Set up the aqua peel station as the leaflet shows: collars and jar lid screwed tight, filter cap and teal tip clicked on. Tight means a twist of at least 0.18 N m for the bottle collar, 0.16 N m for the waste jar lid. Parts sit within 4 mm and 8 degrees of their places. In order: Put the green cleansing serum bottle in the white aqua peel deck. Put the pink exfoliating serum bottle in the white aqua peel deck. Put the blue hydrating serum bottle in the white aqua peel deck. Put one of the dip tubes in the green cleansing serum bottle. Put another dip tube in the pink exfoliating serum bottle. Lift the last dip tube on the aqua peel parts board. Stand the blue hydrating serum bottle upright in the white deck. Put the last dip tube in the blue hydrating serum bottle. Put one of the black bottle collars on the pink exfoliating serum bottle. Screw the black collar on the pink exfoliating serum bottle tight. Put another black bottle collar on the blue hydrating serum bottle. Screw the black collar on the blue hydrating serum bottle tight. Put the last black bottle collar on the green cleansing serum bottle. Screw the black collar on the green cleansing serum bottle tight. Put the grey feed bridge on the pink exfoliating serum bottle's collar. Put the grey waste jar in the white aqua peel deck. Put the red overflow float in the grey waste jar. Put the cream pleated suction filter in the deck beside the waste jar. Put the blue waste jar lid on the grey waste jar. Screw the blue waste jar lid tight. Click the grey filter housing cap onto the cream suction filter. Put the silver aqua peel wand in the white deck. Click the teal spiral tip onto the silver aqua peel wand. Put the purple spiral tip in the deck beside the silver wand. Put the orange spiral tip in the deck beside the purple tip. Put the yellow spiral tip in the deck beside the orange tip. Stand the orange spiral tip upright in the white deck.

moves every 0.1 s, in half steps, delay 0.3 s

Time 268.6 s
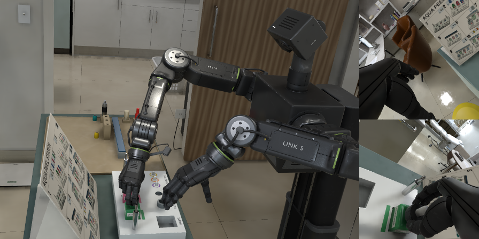C523 R485685528499600501468501405025t512521604i520557605m505559605r492534549l482534544e505603613 L518637460500600500598500522080t513510603i518411604m503410605r489410602l476412586e612597440

R499498504499608501500e495546473
R500500503499622501500
R500500503499630501500t502517495r500501499e505538423
R500500503500634500500e518508394
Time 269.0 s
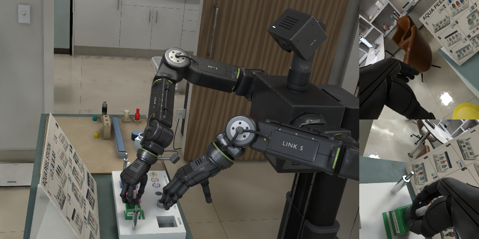C523 R485685528501600500424501434025t512521604i520557605m505559605r491535548l482535543e505607612 L518637460500600500598500522080t513510603i518411604m503410605r489410602l476412586e612597440

R502500504501634501500e531486377
R503500503501608501500t501508498i499496499m500496499e535474394
R504498504501568501500t499500500i500501500m500501500r500499500
R503498506503534500500t500499500
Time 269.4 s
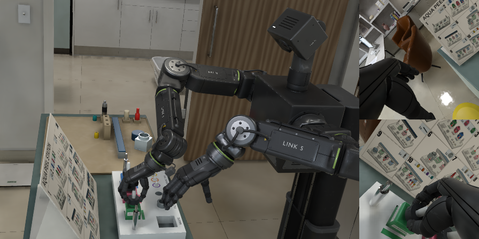C523 R484685528501600499400501507025t513521604i520557605m505559605r491535547l482535543e507610597 L518637460500600500598500522080t513510603i518411604m503410605r489410602l476412586e612597440

R503500506503512500500t500498500i500501500m500501500
R503500506500476500500t500498500i500502500m500502500
R503500503500430500500t500497500i500503500m500503500
R503498503500394500500t500493500i500510500m500507500r500500502l500499503e477490579
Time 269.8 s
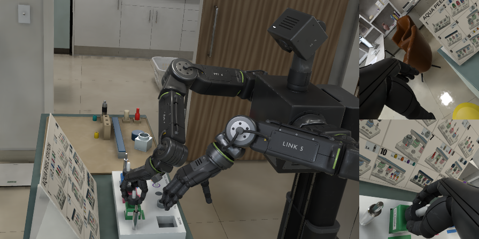C523 R484685528500600500407500537029t512519604i520559605m505561605r492535547l482535543e510608588 L518637460500600500598500522080t513510603i518411604m503410605r489410602l476412586e612597440

R503498503500376500500t500493500i499508500m500505500r500500504e470520610
R503498503500370500500r500499504l500499505e473536616
R502500504499370501500i500501500m500501500r500500502
R500500503499376501500r500501503
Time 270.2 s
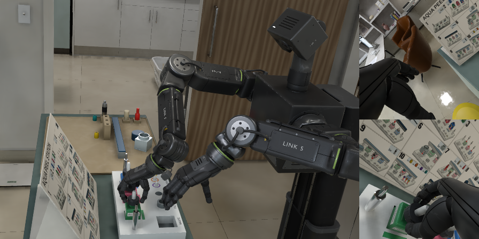C523 R485685528500600501401501486042t512513604i520567605m505567605r492534549l482534545e506607600 L518637460500600500598500522080t513510603i518411604m503410605r489410602l476412586e612597440

R502498504499384499500r500500503l500500501e499484545
R500496503499394499500r500500503l500500501
R499494501497402500500l500500501
R496494499496410502500r500500501e495542517
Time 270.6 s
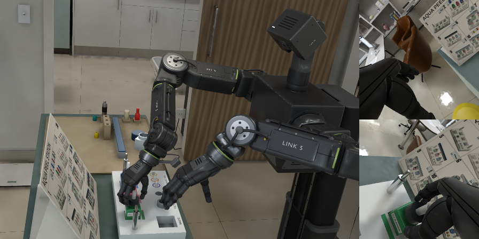C523 R485686528500600502438502422045t512510604i520568605m505568605r492534553l482533548e504609614 L518637460500600500598500522080t513510603i518411604m503410605r489410602l476412586e612597440

R496494499494410500500l501500501
R499496501496398499500
R503498503497384497500e501598469
R503498503497372497500
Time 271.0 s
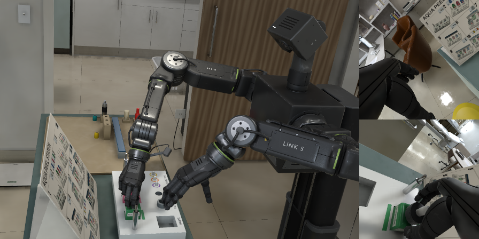C523 R484686528499600502490502400045t512510604i520568605m505568605r492534555l482533549e504613617 L518637460500600500598500522080t513510603i518411604m503410605r489410602l476412586e612597440

R506496500497374497500t500503500i500497500m500497500
R507496501497406497500t500509500i500492500m500492500
R506498503499444499500t500512500i500488500m500488500
Rt500511500i500489500m500490500
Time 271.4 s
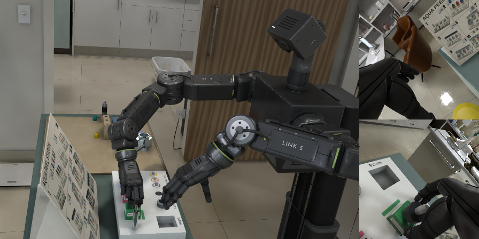C523 R484685528499600501559501419044t512511604i520568605m505567605r492534555l482533550e505628608 L518637460500600500598500522080t513510603i518411604m503410605r489410602l476412586e612598440

Rt501502500i499500500m500500499
Rt501509498i499499499m500499498r500500498l500500498
R503498503501506501500t501512497i499498498m500498498e500492503
R501500501501544501500t501510498m500496499r500500498l500500498e490486540
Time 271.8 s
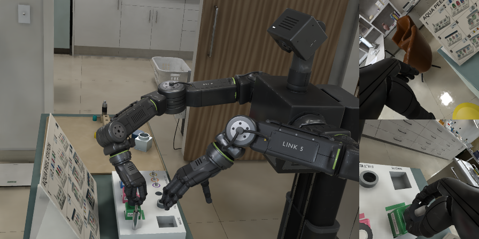C523 R484685528500600500577499436028t512518605i520558606m505559606r492534555l482533550e506630601 L518637460500600500598500522080t513510603i518411604m503410605r489410602l476412586e612597440

R501500501500586503500t501512497i499492498m500492498r500500498l500500498
R502498504499616501500t502512497m500491498r500500498
R503498506497624500500t502515497i499491499m500491498r500500498l501501498e491432578
R503496503496612499500t502517496r500500498
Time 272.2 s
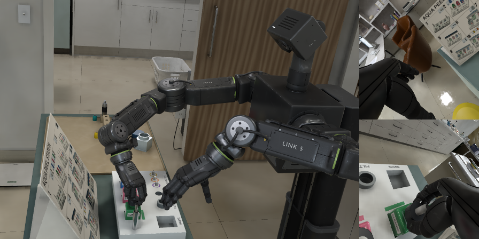C523 R484686528499600501560502420027t512520604i520559605m505560605r492534553l482533547e505628607 L518638460500600500598500522080t513510603i518411604m503410605r489410602l476412586e612598440

R504496501496594499500t502518495i499491498m499490497r500500498l500500498e504390501
R504498501496582499500r500500498l500500498
R504498504497576500500r500500498e517400458
R506498505499574499500e509456478
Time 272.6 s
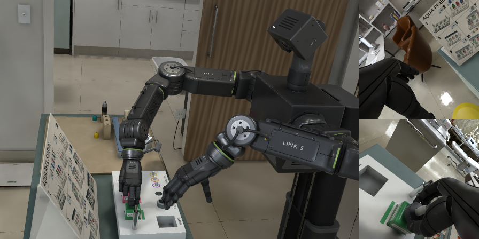C523 R484686528499600501496501400026t512520604i520558605m505559605r492534550l482534545e504614617 L518637460500600500598500522080t513510603i518411604m503410605r489410602l476412586e612597440

R504498504499574499500e497514500
R502498504497580500500t503518495r500501499l500501499
R500498503499596501500
R501500501499614501500e496550463
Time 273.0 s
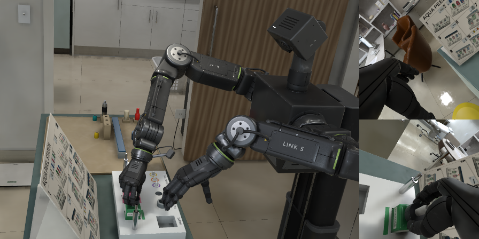C523 R485686528500600501453501412025t511520604i520558605m504559605r492534548l482534544e505603613 L518637460500600500598500522080t513510603i518411604m503410605r489410602l476412586e612597440

R503500500499626501500
R503500503500632500500i499491498r499501499e510524412
R503500503501634501500e525492387
R503500503501626501500e534480380
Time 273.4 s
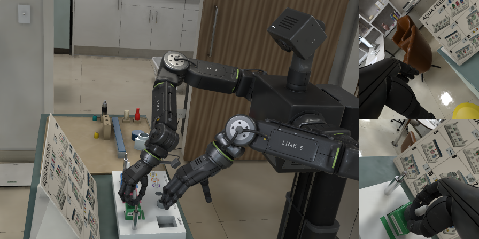C523 R485686528501600500410500457025t512520604i520558605m504558605r492535548l482535543e505610608 L518637460500600500598500522080t513510603i518411604m503410605r489410602l476412586e612597440

R503498503501588501500
R504498504501546501500
hold
Rt502512497i499493498m501494498r500501500
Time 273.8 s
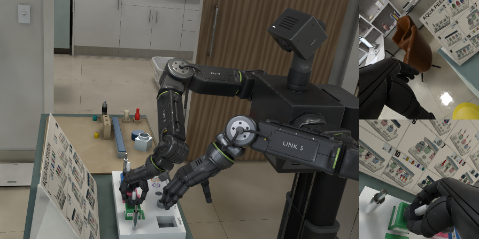C523 R484686528500600499404500527025t512520604i520558605m504558605r491536547l482535543e509609591 L518637460500600500598500522080t513510603i518411604m503410605r489410602l476412586e612597440

R503498503501502499500
R503500503t501512497e504498490
Ri498494499
hold
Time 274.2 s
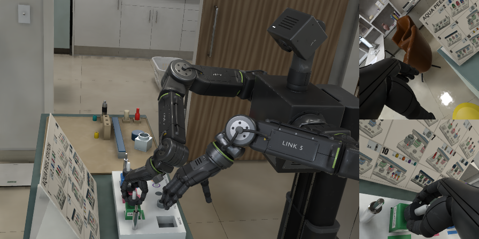C523 R485686528500600500406500534026t512520604i521558605m505558605r491536547l482535543e509609589 L518637460500600500598500522080t513510603i518411604m503410605r489410602l476412586e612597440

hold
R502498504500504500500t501509498i499495499m500496499
R500498503500508500500t500503500i500498500m500498500e505498488
Rt500499500i500501500m500501500
R501500501500496500500t500499500
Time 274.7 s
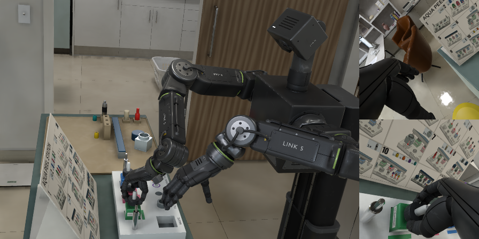C523 R485686528500600500406500534026t512520604i520559605m506559605r491536547l482535543e510608588 L518637460500600500598500522080t513510603i518411604m503410605r489410602l476412586e612597440

R503500503500456500500t500499500i500502500m500502500
R502498504500414500500t500498500i500502500m500502500e479490565
R503498506499386499500t500494500i500506500m500506500r500499501l500499501e470502598
R503498506499374499500t500493500i500507500m500507500r500500503e467536619
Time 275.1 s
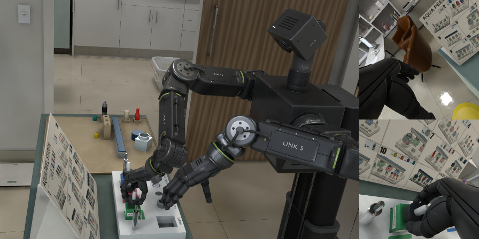C523 R484686528500600500406500534030t512518604i520560605m506560605r491536547l482535543e510607589 L518637460500600500598500522080t513510603i518411604m503410605r489410602l476412586e612597440

R502498504497370500500r500499504l500498504
R500498503499370501500t501497500l500499503
R501498501499378501500r500498504
R503498503497388500500r500499504l501500501e502478534
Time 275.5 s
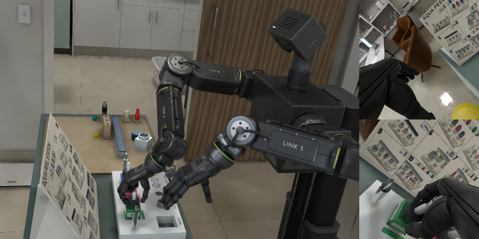C523 R485686528501600501405501468042t512512605i520567605m506567605r491536549l482534544e505610607 L518637460500600500598500522080t513510603i518411604m503410605r489410602l476412586e612597440

R501496501497398500500r500499503l501500501
R497494503497406500500r500500502l500500501
R497492500496412502500l500500501
R497496500496406499500l500500501
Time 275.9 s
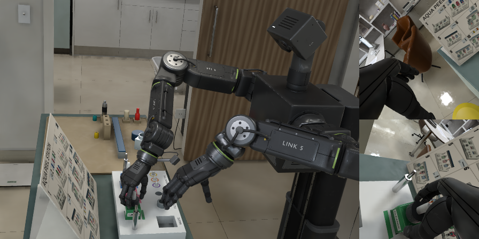C523 R485686528500600502450502413045t513510605i520568605m506568605r491534554l482533547e505607615 L518637460500600500598500522080t513510603i518411604m503410605r489410602l476412586e612598440

R500498503497392497500l500500501e498604490
R503498503497378497500l500500501
R504498501497372497500l500500501
R506498500497386497500t500505500i500495500m500495500l501500502
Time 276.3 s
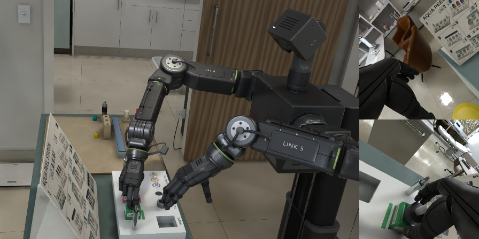C523 R484686528499600502504502400045t513510605i520568605m506568605r492534555l482533548e504620617 L518637460500600500598500522080t513510603i518411604m503410605r489410602l476412586e612597440

R506498500499422499500t500511500i500489500m500489500
R504498501500458500500t500512500i500488500m500488500
Rt500502500i500499500m500498500
R502498504t500505499i499499499m500499499r500500499l500500499
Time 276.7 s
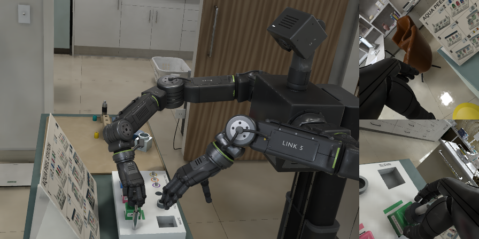C523 R484686528500600500568500427040t513513605i520565605m506565605r492534555l482533550e506629603 L518637460500600500598500522080t513510603i518411604m503410605r489410602l476412586e612597440

R500498503499498501500t501513496i499495498m499495497r500500497l500500498
R500498503499520501500t501518495i499492498m499492497e494494519
R500498503501562501500l501500498
R502498504501600501500t501517495i499490498m500490497r500500498l501500498e486468593
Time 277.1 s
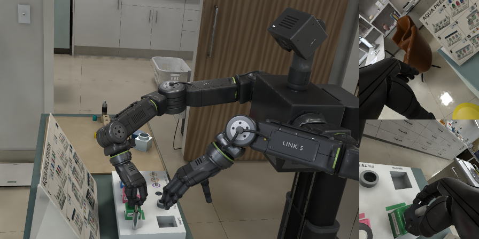C523 R485686528500600500577500436028t513519605i520559605m506560605r492534555l482533550e506630601 L518637460500600500598500522080t513510603i518411604m503410605r489410602l476412586e612597440

R502500504500622500500r500500498
R502498504497620500500i499491498r500500498l500500498e493426564 Le499496501
R504498501494604500500r500500498l500500498e498408526
R503498500494588500500e506388487
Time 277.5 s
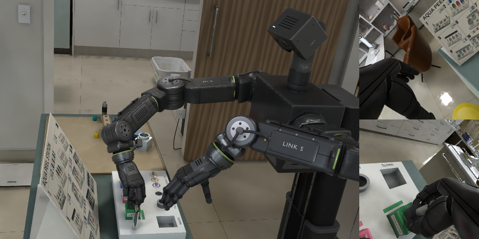C523 R484686528499600502546502411025t513521604i520557605m505559605r492534552l483533547e504625613 L518637460500600500598500522080t513510603i518411604m503410605r489410602l476412586e612597440

R503500503496576499500r500500498l500500498
R503500506499572499500e517412458
R503500506500572497500e505476486
R502500504499574499500
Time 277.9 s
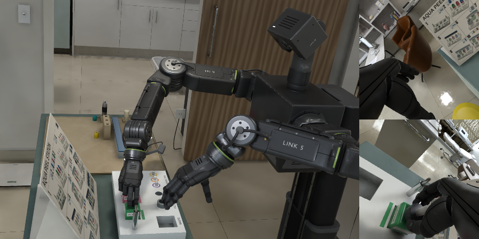C523 R484686528499600501485501401025t513520604i520557605m505558605r492534550l482533545e505607614 L518637460500600500598500522080t513510603i518411604m503410605r489410602l476412586e612597440

R500498503497580500500r500501499l500501499
R499498504499598501500e494546483
R500498503499616501500e496554463
R500500503499628501500e503542432
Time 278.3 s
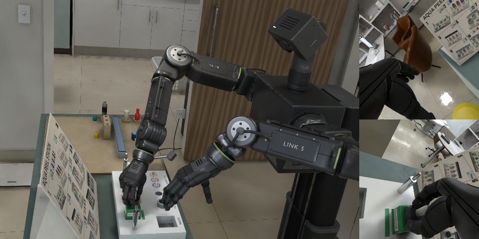C523 R485686528501600501445501416025t513520604i520557605m505559605r492534548l482533544e505605612 L518637460500600500598500522080t513510603i518411604m503410605r489410602l476412586e612597440

R501500501501632501500r500501499l500501500e514516405
R503500503501632501500e526494386
R504500504501620501500t501512497i499495499m500494498r500501500e533486387
R504500504501584501500t500503500i500499500m500498500r500499500l500499500e529484418
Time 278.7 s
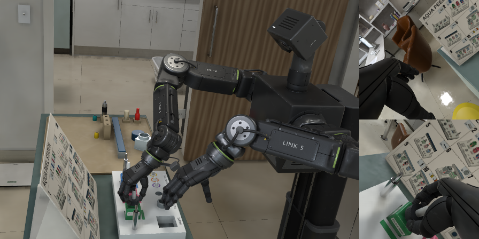C523 R484686528501600499405501470025t513520604i520557605m505559605r492534548l482534543e505611603 L518637460500600500598500522080t513510603i518411604m503410605r489410602l476412586e612597440

R506498505501548501500t500499500i500501500m500501500
Rt500498500i500501500m500501500r500499500
R504500504501494499500t500498500i500502500m500502500
R503500503501448499500t500498500i500502500m500502500e486502536
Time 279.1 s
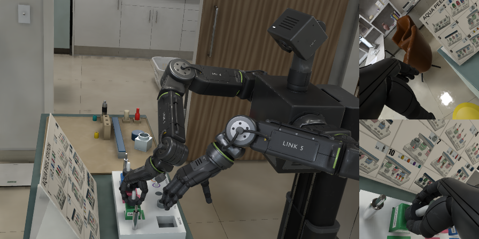C523 R484686528500600499405500532026t513519604i521558605m505560605r492535547l482534543e510608588 L518637460500600500598500522080t513510603i518411604m503410605r489410602l476412586e612597440

R501500501500408500500t500494500i499508500m500506500r500500502l501500501
R503500503500380500500t500493500i499509500m500506500r500501504l501499504e472504599
R503498503500372500500i499506500r500500504e473524613
R503498506500368500500i500502500
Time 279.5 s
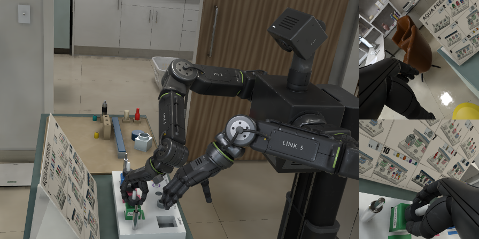C523 R484686528500600500402500520032t512517604i521561605m505562605r492534547l481534543e508608593 L518637460500600500598500522080t513510603i518411604m503410605r489410602l476412586e612597440

R502498504497372500500r500500502l500500501
R502498504497380500500l500500501
R503496503499390499500r500500502l500500501
R500494503497400500500l500500501
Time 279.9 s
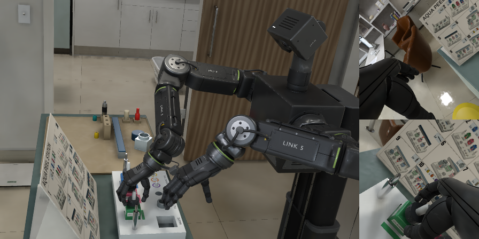C523 R485686528500600502415501447044t512511604i520568605m505568605r492534552l482533547e504610611 L518637460500600500598500522080t513510603i518411604m503410605r489410602l476412586e612597440

R497492500496408502500r499500502l500500501e498516514
R494494500496414502500l500500501e494560519
R497496500497408500500l500500501
R500498503497392497500r500500501l500500501
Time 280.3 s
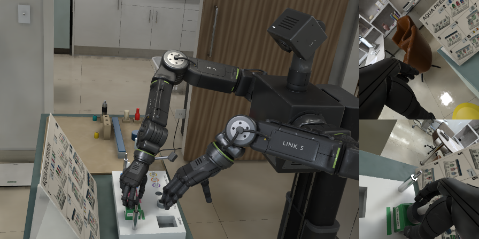C523 R485687528500600503465502406045t512511604i520568605m505568605r492534554l482533548e504608616 L518637460500600500598500522080t513510603i518411604m503410605r489410602l476412586e612597440

R503500503497378497500e505592450
R504500501497370497500
R506498500496388499500t500506500i500494500m500494500
R506496500499424499500t500512500i500489500m500489500
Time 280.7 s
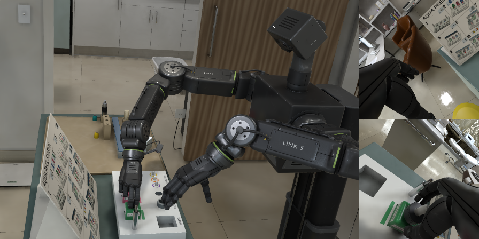C523 R484686528499600502523502403045t512511604i520568605m505568605r491534555l482533549e504625614 L518637460500600500598500522080t513510603i518411604m503410605r489410602l476412586e612597440

R504496501500462500500t500512500i500488500m500488500
R502498504t500501500i499500500m500500499
Rt501505498i499501499m500500498r500500499
Rt501513497i499497499m500496498r500500497l501500498
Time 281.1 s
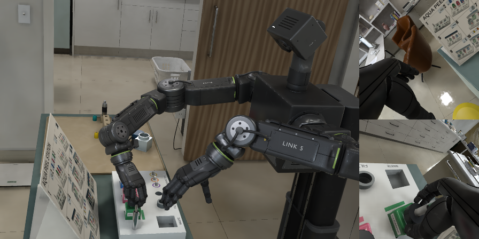C523 R484686528500600500574500433030t512517604i520560605m505560605r491534555l482533549e506630602 L518638460500600500598500522080t513510603i518411604m503410605r489410602l476412586e612597440

R501498501500524500500t501516496i499493498m500493498e495494520
R501498501501566501500m500492498
R502498504501602501500t502517496i499490498m499490497r500500498l501500498e486468593
R502498504499624501500r500500498
